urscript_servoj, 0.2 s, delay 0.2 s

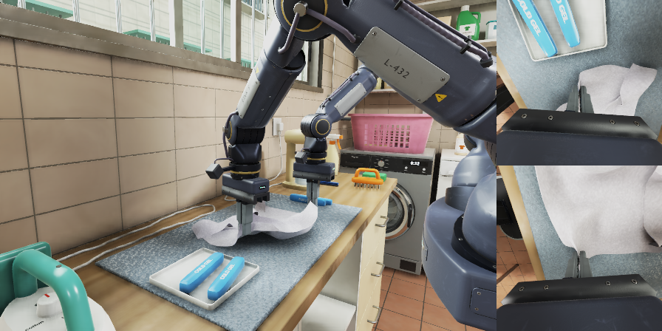R joints 6 47 22 102 -50 50 -41, 465 -130 49, 0 0 -100, 100 0 0, 3. L joints 6 51 19 88 -44 54 -71, 527 149 49, 0 0 -100, 95 -31 0, 3. Torso joints 525. Base. Camera 187 697 305, 51 -84 -17, -86 -52 1
servoj([0.1125, 0.8160, 0.3837, 1.7830, -0.8751, 0.8662, -0.7226]) # right
rq_move(248) # right
servoj([0.1043, 0.8930, 0.3240, 1.5405, -0.7718, 0.9371, -1.2400]) # left
rq_move(248) # left
set_torso([0.525])
set_base([0.000, 0.000, 0.0000])

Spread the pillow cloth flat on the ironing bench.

servoj([0.1286, 0.7982, 0.3930, 1.7624, -0.8615, 0.8883, -0.7586]) # right
rq_move(245) # right
servoj([0.0971, 0.8628, 0.3219, 1.5485, -0.7534, 0.9453, -1.1988]) # left
rq_move(252) # left
set_base([0.000, 0.000, 0.0001])
